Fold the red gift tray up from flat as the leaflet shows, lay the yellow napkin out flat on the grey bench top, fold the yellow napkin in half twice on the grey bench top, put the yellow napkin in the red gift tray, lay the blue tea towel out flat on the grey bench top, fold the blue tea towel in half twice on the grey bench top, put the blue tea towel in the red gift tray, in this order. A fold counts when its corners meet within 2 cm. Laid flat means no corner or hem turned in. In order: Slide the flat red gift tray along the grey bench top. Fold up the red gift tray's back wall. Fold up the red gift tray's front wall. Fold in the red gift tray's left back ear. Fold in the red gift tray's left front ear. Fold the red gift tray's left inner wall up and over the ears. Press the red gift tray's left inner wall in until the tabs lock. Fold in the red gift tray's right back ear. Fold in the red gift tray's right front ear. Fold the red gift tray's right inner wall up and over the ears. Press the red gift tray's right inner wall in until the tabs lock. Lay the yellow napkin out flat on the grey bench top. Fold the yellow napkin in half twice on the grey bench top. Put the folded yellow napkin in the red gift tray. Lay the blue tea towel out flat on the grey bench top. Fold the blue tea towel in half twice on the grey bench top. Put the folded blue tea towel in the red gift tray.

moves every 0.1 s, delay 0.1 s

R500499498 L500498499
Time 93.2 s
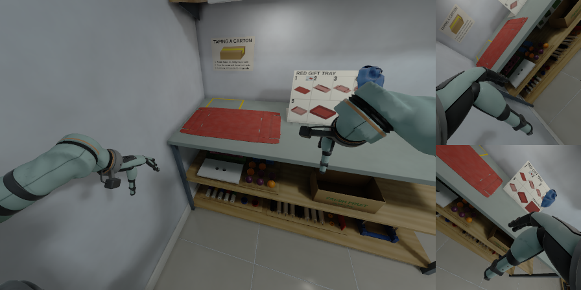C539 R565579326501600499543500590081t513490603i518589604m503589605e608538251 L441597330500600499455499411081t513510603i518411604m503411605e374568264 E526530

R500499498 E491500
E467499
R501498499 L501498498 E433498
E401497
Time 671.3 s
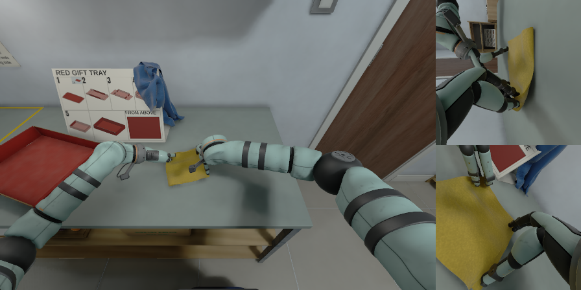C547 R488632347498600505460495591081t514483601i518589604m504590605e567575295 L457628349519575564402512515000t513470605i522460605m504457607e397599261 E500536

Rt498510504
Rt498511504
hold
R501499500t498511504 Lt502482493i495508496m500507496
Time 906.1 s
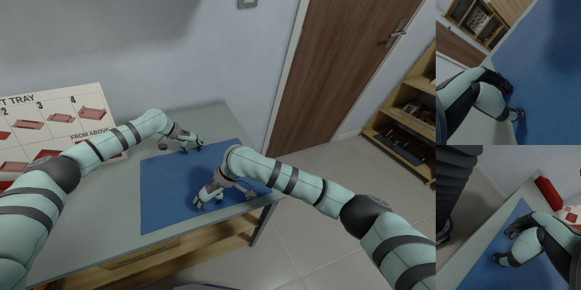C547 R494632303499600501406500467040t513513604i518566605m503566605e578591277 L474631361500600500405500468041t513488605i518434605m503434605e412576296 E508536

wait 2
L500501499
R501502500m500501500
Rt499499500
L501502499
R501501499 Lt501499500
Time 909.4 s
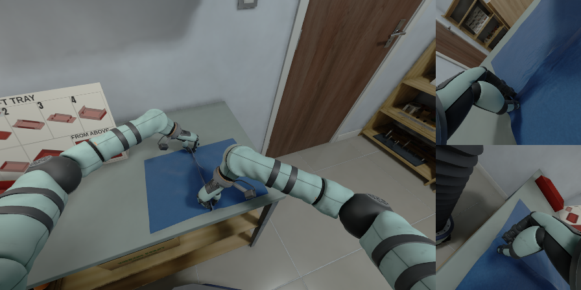C547 R494631303500600502406501467001t512529605i518543606m503541606e577590278 L474631362500600500405500468001t512473605i518458605m503459606e412576296 E508536

Rt501508497i500495498m500497498 Lt501488497i499507498m500505498
Rt502514496i499493498m501495498 Lt501484495i498509496m500506497
Rt502516495i499493497m501494498
hold
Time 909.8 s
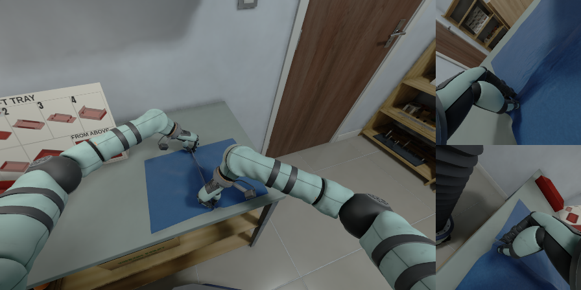C547 R494631303500600502406501467000t512529605i517541605m504540606e577590278 L474631362500600500405500468000t512472605i517459605m502461606e412576296 E508536

hold
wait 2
R501498500 L500498499
R501494500t502520493i499489495m500493496 L500494499t503480493i500512495m502506497
R500490499t503522492i499488495 L500489499t503478492i500513494
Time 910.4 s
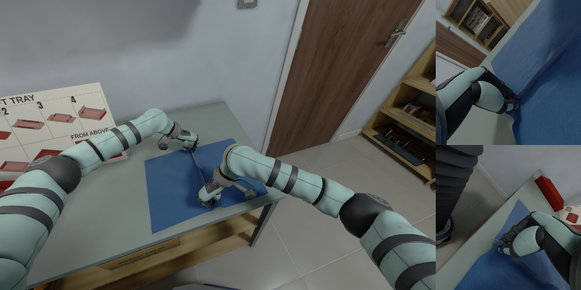C547 R494631303500600501406501467000t512530605i517541605m504540606e577590278 L474630361500600500405500468000t512471605i516459605m502461606e412576296 E508536

R500486498 L500486499m502507496
R501486498i501487494 L500485498
R502486499t504522491 L501485498t501478492
R502482500 L503481500i497513494
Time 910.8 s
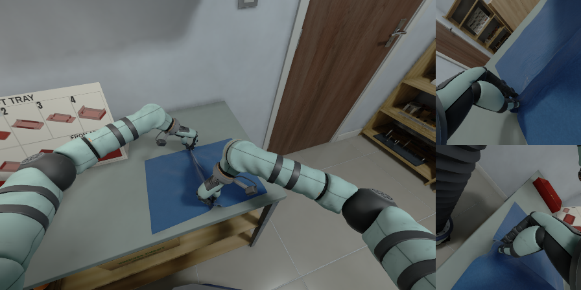C547 R494625303500600502406501467000t511530605i517540605m502539606e578587279 L474624361500600500405500468000t514470605i519460605m503462605e410572296 E508536

R503477501 L505476501
R503475501 L506474501500501501500
R503474499499501500500 L506473501
R504474499 L505474500
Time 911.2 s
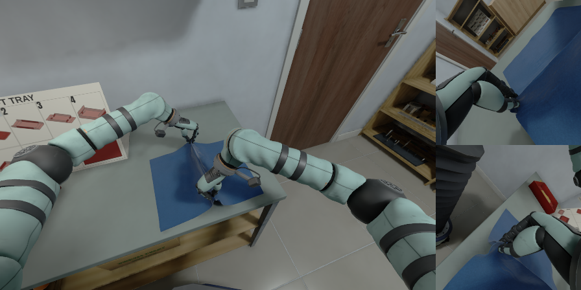C547 R495615303500600501405501467000t511531605i517540605m502539606e580580282 L476614362499600500405499469000t513470605i518459605m503462605e411567298 E508536

R504474500 L505474500
R504474500500500501500 L506474501500501500500
R504474500 L506474501
R504474500 L506474501
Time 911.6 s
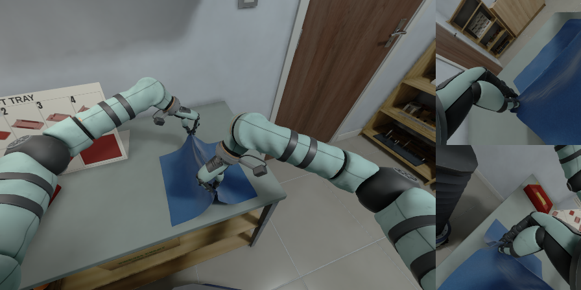C547 R496604304500600501405500468000t511531605i517540605m502539606e582573284 L478603363499600500405499470000t513470605i518459605m503462605e412562300 E508536

R504474501500501500500 L506474501
R507476502 L509475501
R511477502 L513476502500501500500
R514477502 L515476503
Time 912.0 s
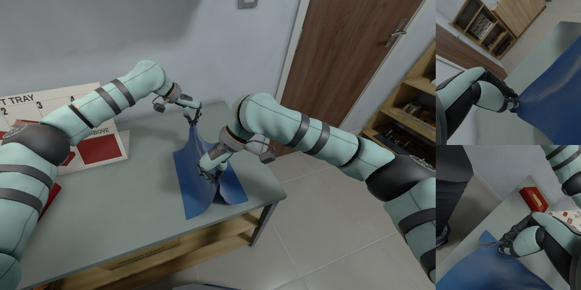C547 R500593305500600501405500469000t511531605i517540605m502539606e584566285 L482593364499600500404499471000t513470605i518459605m503462605e416557302 E508536

R514477502 L516476503
R514476503 L515476503
R513477503 L515478503
R516482504 L517483504
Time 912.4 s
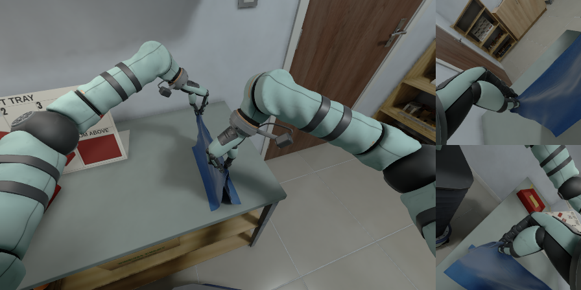C547 R505584306499600501405500469000t511531605i517540605m502539606e587561285 L488584366499600500404499471000t513470605i518459605m503462605e420553304 E508536

R519488505 L519489505
R520491505 L520491506
R520492505 L519491506
R515494503 L514494503
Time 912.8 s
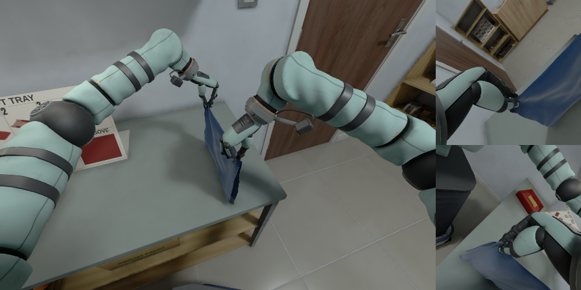C547 R514579309499600501405500469000t511531605i517540605m502539606e593557283 L497579369499600500404499471000t513470605i518459605m503462605e432548307 E508536

R509497501 L509497501
R504499500
hold
hold
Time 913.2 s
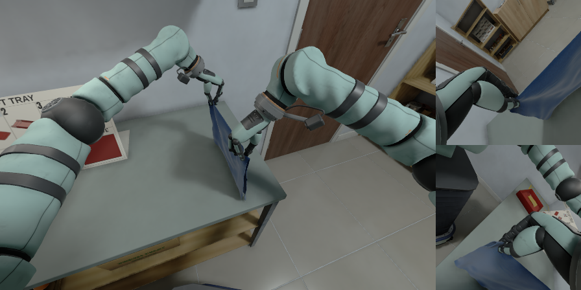C547 R516579310499600501405500469000t511531605i517540605m502539606e595556283 L499579370499600500404499471000t513470605i518459605m503462605e434548307 E508536

hold
hold
hold
hold
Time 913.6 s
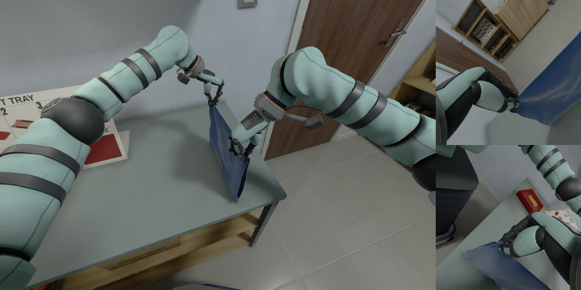C547 R516579310500600501405500469000t511531605i517540605m502539606e595556282 L499579370499600500404499471000t513470605i518459605m503462605e434548307 E508536

hold
hold
hold
hold
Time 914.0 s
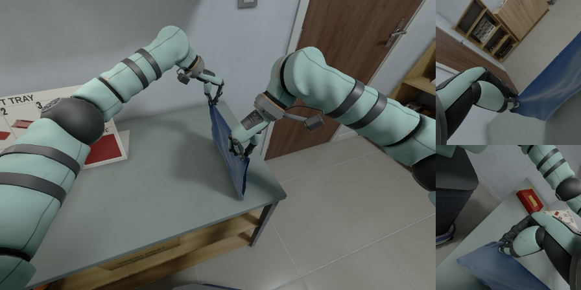C547 R516579310500600501405500469000t511531605i517540605m502539606e595556282 L499579370499600500404499471000t513470605i518459605m503462605e434548307 E508536

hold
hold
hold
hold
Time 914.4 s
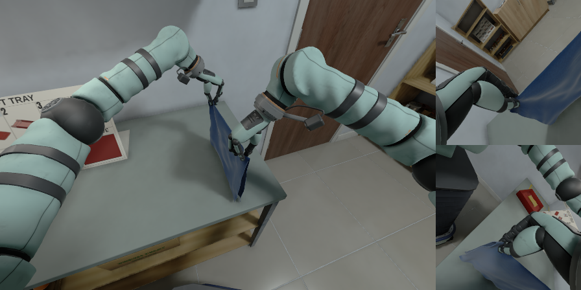C547 R516579310500600501405500469000t511531605i517540605m502539606e595556282 L499579370499600500404499471000t513470605i518459605m503462605e434548307 E508536

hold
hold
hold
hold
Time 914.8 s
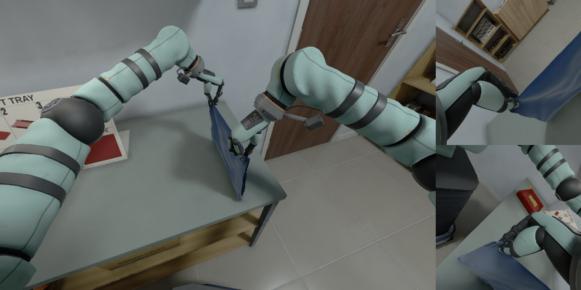C547 R516579310500600501405500469000t511531605i517540605m502539606e595556282 L499579370499600500404499471000t513470605i518459605m503462605e434548307 E508536

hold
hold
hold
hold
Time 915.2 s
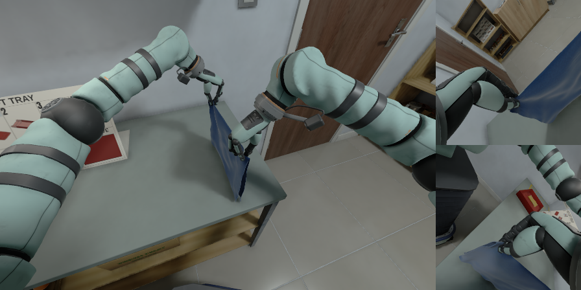C547 R516579310500600501405500469000t511531605i517540605m502539606e595556282 L499579370499600500404499471000t513470605i518459605m503462605e434548307 E508536

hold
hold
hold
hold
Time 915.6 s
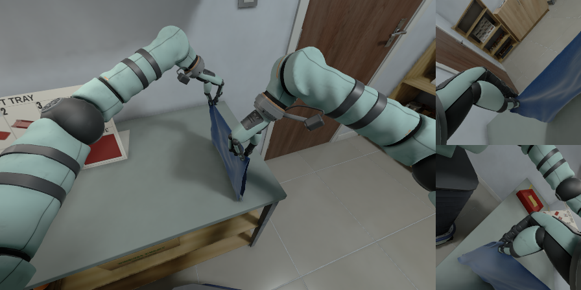C547 R516579310500600501405500469000t511531605i517540605m502539606e595556282 L499579370499600500404499471000t513470605i518459605m503462605e434548307 E508536

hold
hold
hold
R498499498 L499499498
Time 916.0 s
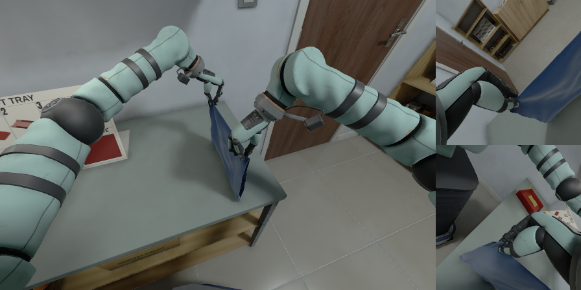C547 R516579310500600501405500469000t511531605i517540605m502539606e595556282 L499579370499600500404499471000t513470605i518459605m503462605e434548307 E508536

R493502496 L494502496
R488505495 L488505494e488502498
R485507495 L485507493
R484507494 L485507493
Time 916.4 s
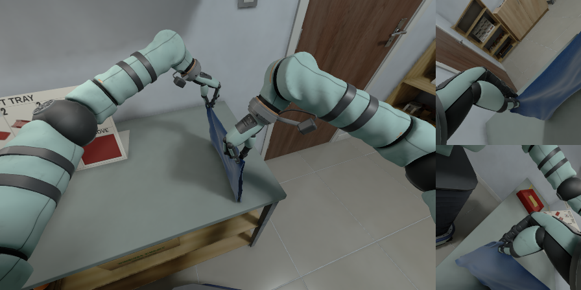C547 R511581308500600501405500469000t511531605i517540605m502539606e592558284 L495581368499600500404499471000t513470605i518459605m503462605e429549306 E508536

R486507494 L485508493
R486508493 L486508493
R484511493501500499500 L484511493500500499500
R481514492501500497500e483511504 L481514492500500497500
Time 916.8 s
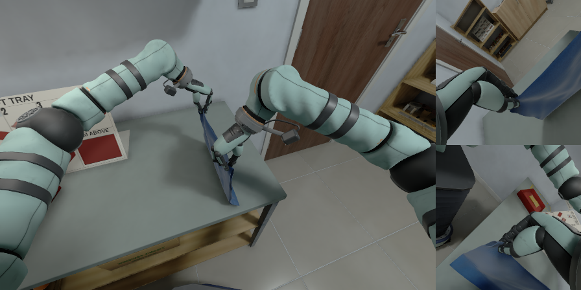C547 R506585306500600501405500469000t511531605i517540605m502539606e589560285 L489585366499600501404499471000t513470605i518459605m503462605e423551305 E508536

R480516492501500496500 L480515492501500496500
R480515492502500497500 L481516492501500497500
R481515492502500497500 L481516491501500497500
R482516493501500497500 L481515491501500496500
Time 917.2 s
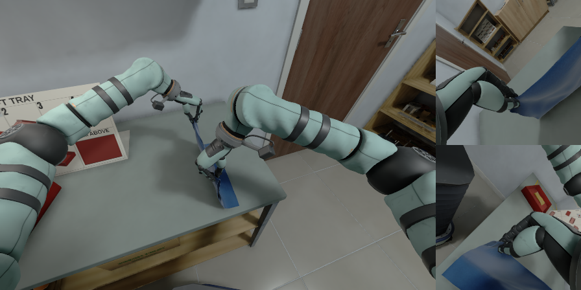C547 R497593304506600503405506469000t511531605i517540605m502539606e582564287 L481593363504600502405505471000t513470605i518459605m503462605e413557301 E508536

R482516493501500497500 L481516492501500496500
R482516493502500497500 L481516493501500497500
R482516493502500497500 L481516494501500497500
R482516493502500497500 L481516493501500496500
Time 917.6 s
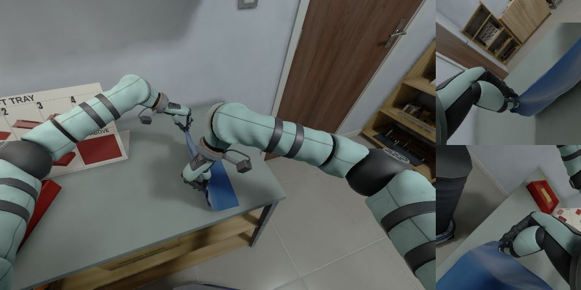C547 R489601301511599504406512469000t511531605i517540605m502539606e574566288 L472601361510599504405510471000t513470605i518459605m503462605e405563295 E508536

R481515493502500497500 L481516493501500496500
R481514493501500497500 L483516493501500497500
R482515493501500497500 L482516493501500497500
R482516493502500497500 L482516492501500497500
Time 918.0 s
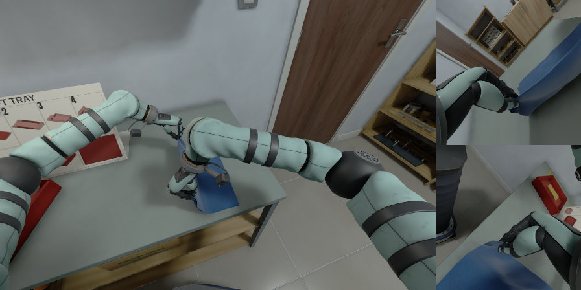C547 R480609299517598506407518469000t511531605i517540605m502539606e563569289 L463609358516599506406517471000t513470605i518459605m503462605e397570288 E508536

R482516493502500497500 L481515492501500497500
R482516492502500497500 L481514492501500497500
R481516491502500497500 L481515491501500497500
R481516491502500497500 L481515491501500496500
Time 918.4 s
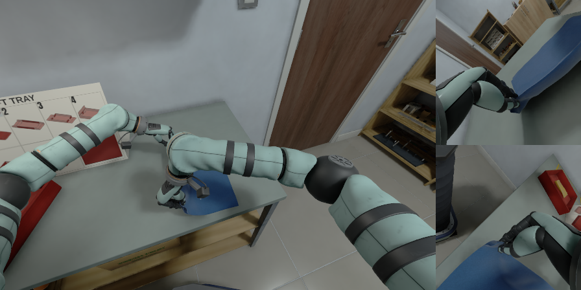C547 R471617296522597508408524469000t511531605i517540605m502539606e553571288 L454617355521597507407522471000t513470605i518459605m503462605e392574282 E508536

R481515491501500497500 L481515492501500496500
R481515491501500497500 L481515492501500497500e495508490
R481516492502500497500e475500494 L481515492501500497500
R482515493502500497500e475495495 L482515493501500497500
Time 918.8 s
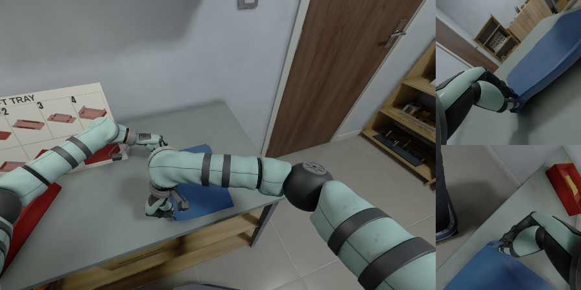C547 R463625293528596509409529470000t511531605i517540605m502539606e542572285 L446624352527596509408528471000t513470605i518459605m503462605e389578276 E508536

R486511494501500497500 L486512494501500497500
R490506496501500498500e484495496 L490507495501500498500
R492505496501500499500 L492505496501500498500
R493504496501500499500e487495496 L493504496
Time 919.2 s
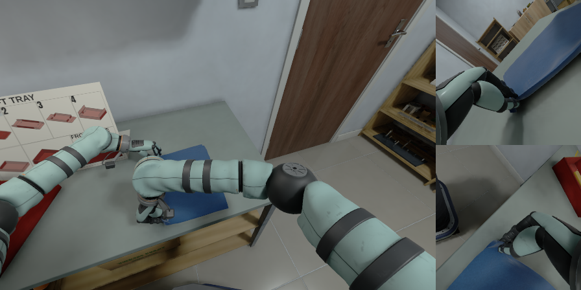C547 R458629291531594511411533470000t511531605i517540605m502539606e535570284 L441628350530595510409532472000t513470605i518459605m503462605e388581273 E508536

R496502497501500499500 L496502497
L499500498
hold
R501498499
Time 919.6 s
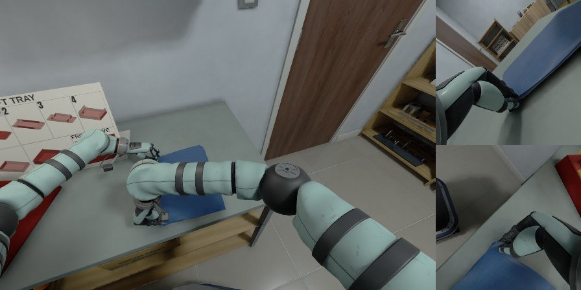C547 R456630291532594511411534470000t511531605i517540605m502539606e532569283 L439630350531594510410533472000t513470605i518459605m503462605e388582272 E508536

hold
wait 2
L501498500
hold
hold
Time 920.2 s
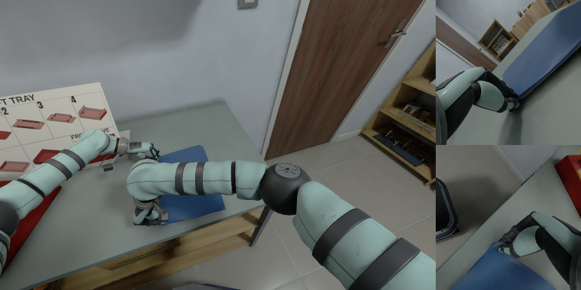C547 R456630291532594511411534470000t511531605i517540605m502539606e532569283 L439630350531595510410533472000t513470605i518459605m503462605e388582272 E508536

hold
Rt503519493i499491496m502495497 Lt502481493i499511495m501504498
R500499499t502507497i500502500m501504499e497496500 L500499499t501492496i500500499m500494500
Rt502494499i500513501m501516500 Lt500505498i501486501m500483500
R499498499t501489500i501518501e497494500 L499498499t500510499i502483501m500480500
R499498498t501486500i500518499m501515499 L499498498t499513500i502483499m501484500
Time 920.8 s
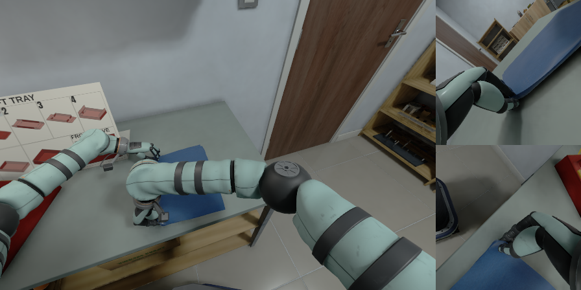C547 R456630291532594511411534470005t512530604i517546605m503548605e531567283 L439630350531595510410533472005t513470604i517453605m503453605e388582272 E508536

R499498498t500491501i500510500m501508500e496494499 L499499498t500508500i501491499
R499498498t500497500 L499499498t500505500i501497499
R499498498e496494499 L499498498t500504501
R498495498 L499494498t500504501
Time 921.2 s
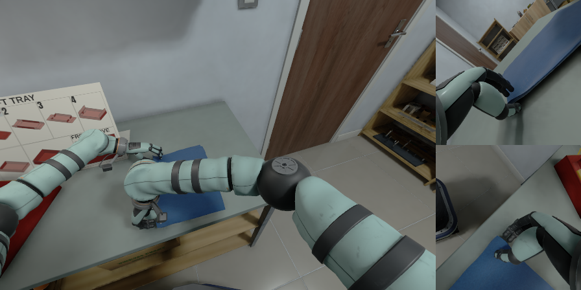C547 R455630291532594511411534470027t513519605i517559605m504559605e530564283 L438630350531595510410533472025t513478603i518440605m504441605e388582272 E508536

R498490498i501500500e496489500 L498490497t500504501
R498487497 L498488497t500501500
R498487497i500499500e496488500 L498487498t500499500
R498488498 L498487498
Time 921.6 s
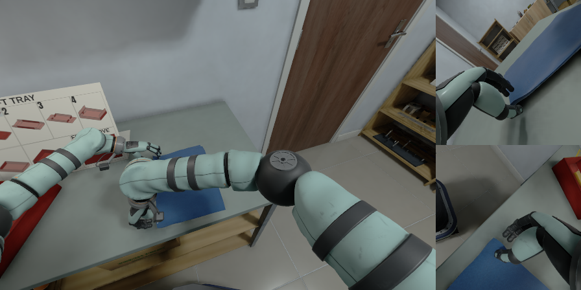C547 R453626290532594511411534470027t512520605i518559605m504559605e529559284 L437627349531595510410533472028t513481604i518441605m504441605e386580271 E508536

R498488499 L498488498
hold
R501497498
L501498499
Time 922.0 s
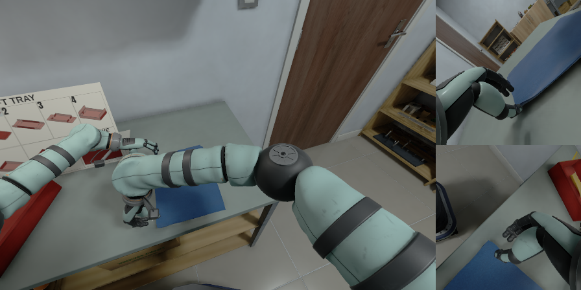C547 R453623290532594511411534470027t512520605i518558605m504559605e528557284 L436623349531595510410533472027t513480604i518441605m504441605e385578271 E508536

hold
hold
hold
R501498500
hold
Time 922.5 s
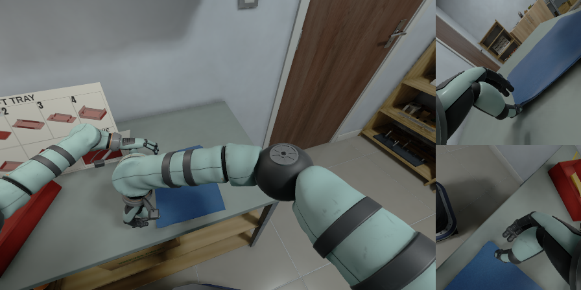C547 R453623290532594511411534470027t512520605i518558605m504559605e528557284 L436623349531595510410533472027t513480604i518441605m504441605e385578271 E508536

hold
hold
R508494501500502503500t500495500i500505500m500505500 L501494497499499502500t500507500i499494500m500494500
R516490504499503506500t500490500i500511500m500511500 L500490495498497505500t500511500i499490500m500490500
R524487507499505509500t500490500 L501488493496495508500
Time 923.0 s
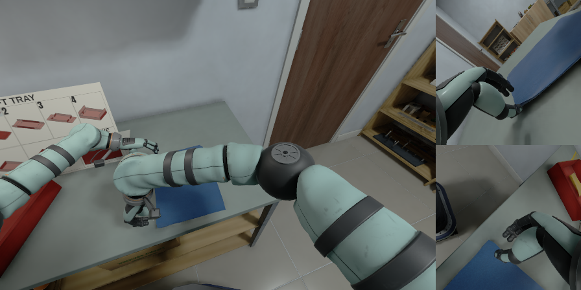C547 R454622290531594511410533471028t512519605i518559606m504560605e531556285 L436622349530595510410532471029t513481604i518440605m504440605e385577271 E508536

R527486510499507510500 L502488491495493509500t500506500
R527487511499510508500 L502489489496490507500
R525491512499513506500 L501491489497488505500
R524494513499513504500 L501493489497487503500
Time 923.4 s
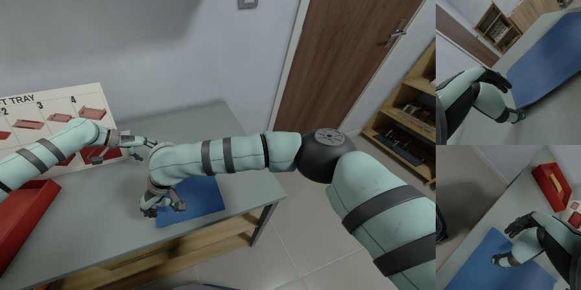C547 R465617295518598507403519484047t512510605i518569605m504570605e552554291 L436618345516598506411518457047t513491604i517431605m504431605e379567267 E508536

R523496513500513504500 L502495489497486503500
R523498514500514504500e526495501 L502496488497486503500
R523498515500514504500 L503495488497487503500
R522497515500513504500 L503495488498487503500
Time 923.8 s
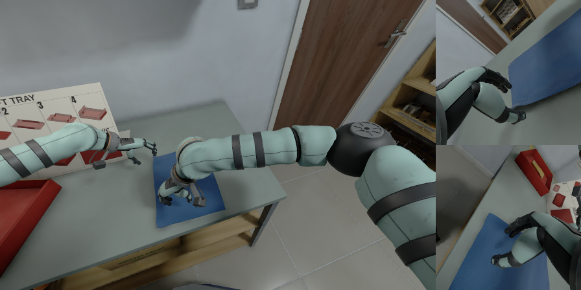C547 R474616301513599504401513502048t512509605i518569605m504570605e561553292 L436617341511599505420512441048t513491604i517431605m504431605e377560264 E508536

R522497515500513504500 L502496488498487503500
R523497514500514504500 L502496488497487503500
R523497513500514504500 L502496488497486503500
R522498514500513504500 L502496488497486504500
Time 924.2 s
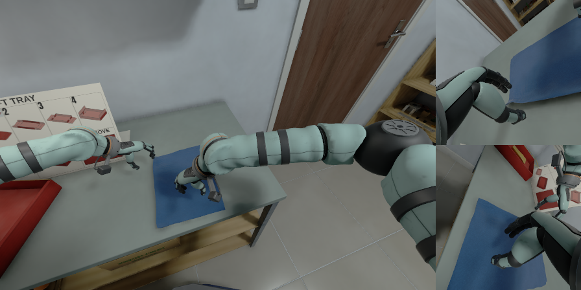C547 R484616308506600501403506525048t512509605i518569605m504570605e576552290 L437616336505600503435505424048t513491604i517431605m504431605e375551262 E508536

R520498514500513503500 L502497488497487504500
R517498515500514503500 L501498489498486503500
R514498515501514503500 L502499490498486502500
R511499516501514501500 L503499490499486501500
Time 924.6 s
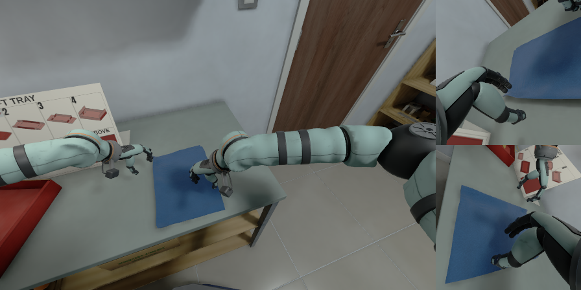C547 R492615315501600500411501545048t512509605i518569605m504570605e582553288 L437615332500600500453500412048t513491604i517431605m504431605e374550261 E508536

R509500517500514500500 L503499490500486500500
R508500516500514500500 L502499490500486500500
R507500516501514500500 L503500490500486500500
R506500516501514500500 L503500490500486500500e502504504
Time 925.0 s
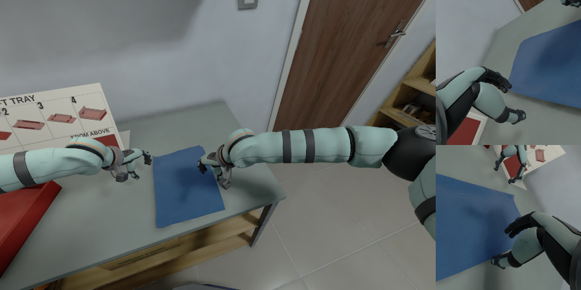C547 R495616323500600500422500563048t512509605i518569605m504570605e583553288 L438616328499600499473499404048t513491604i517431605m504431605e374551261 E508536

R505500516500514500500 L503500490500485500500
R505500516500514500500 L502500491500485500500
R505501516501514500500 L502501491500486500500
R505500517501515500500 L503501490500486500500
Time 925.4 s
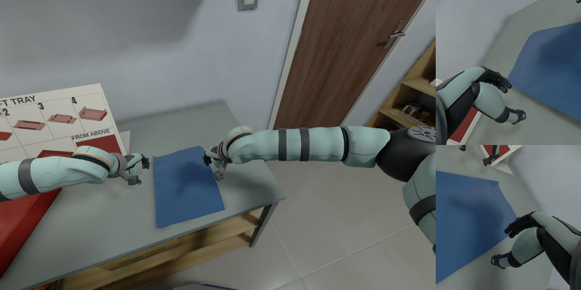C547 R497617331500600500438500578048t512509605i518569605m504570605e580554289 L438617325500600499495499400048t513491604i517431605m504431605e375554263 E508536

R504499516501514500500 L503500490500486500500
R503499512501511500500 L502500492500489500500
R502500508500508500500 L501499495500492501500
R501500503500504500500 L502498497
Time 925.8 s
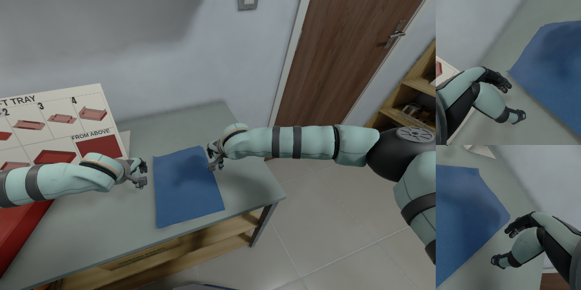C547 R499617337501600500452500588048t512509605i518569605m504570605e578555290 L439618322500600499512499401048t513491604i517431605m504431605e376556264 E508536

R501499500 L501499498
hold
hold
L501498499
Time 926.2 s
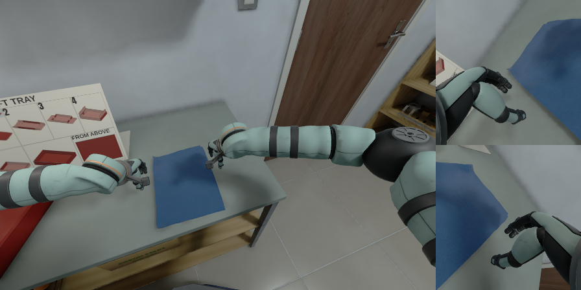C547 R499618338501600500456500590048t512509605i518569605m504570605e577555290 L439618321500600499515499401048t513491604i517431605m504431605e376557265 E508536

R502498499
R503498499500501500500 L503498500 B500499502
R504499499 L504498501500501500500 B500499505
R506499499500501500500 L505498502 B500499507
R507498499500502500500 L506498503500502500500 B500498508
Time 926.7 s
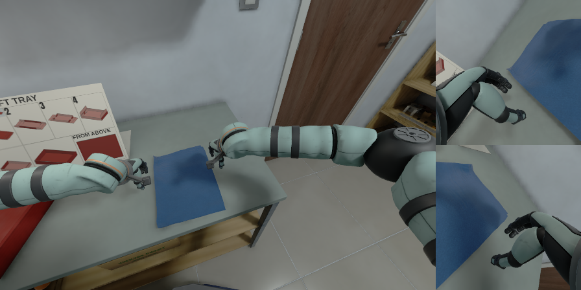C547 R500618338501600500456500590048t512509605i518569605m504570605e578555290 L440618322500600499515499401048t513491604i517431605m504431605e377558266 E508536

R508498499500502500500 L507499504500503500500 B500497510
R510498499500502500500 L508499504500503500500 B500497512
R511498499500503500500 L510498505500503500500 B500497514
R511499499500504500500 L510498506500503500500 B500496515
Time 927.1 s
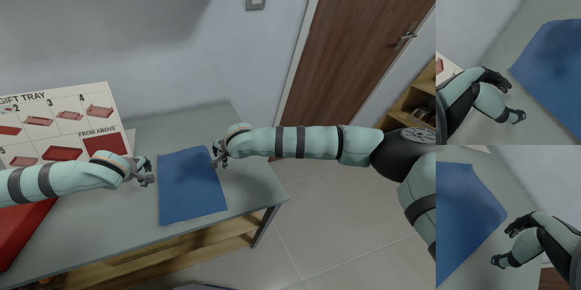C547 R503618338501600500460500591048t512509605i518569605m504570605e580555289 L443618324500600499511499401048t513491604i517431605m504431605e378561268 E508536

R512499499501504500500 L511498506500503500500 B500496517
R514498498501503500500 L512498506501503500500 B500495518
R515498498500503500500e509496498 L513498507501504500500 B500495519
R516498498499504500500 L514498507500504500500 B501495520
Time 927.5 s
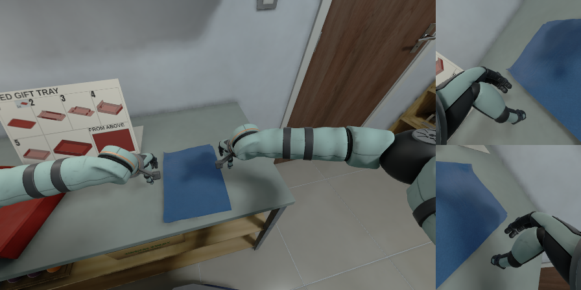C547 R509618338501600501465500594048t512509605i518569605m504570605e585554288 L448618327500600499506499400048t513491604i517431605m504431605e381564271 E508536

R516498498500505500500 L514498507500504500500 B501495521
R516499498500505500500 L515498508500505500500 B500495523
R517499497500505500500 L516498507500505499500 B500494523
R517498496500505500500 L516498506501505499500 B500494523
